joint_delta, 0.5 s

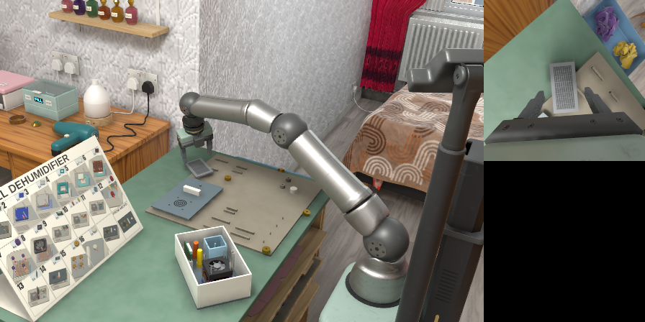R joints 10 52 -1 48 -16 73 30, 731 -183 69, 9 -29 -95, -60 -78 18, 80. Torso joints 291. Base. Camera -121 1188 921, 39 -79 -47, -88 -47 5

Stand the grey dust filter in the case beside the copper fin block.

R510529499503503462499500 B500500500
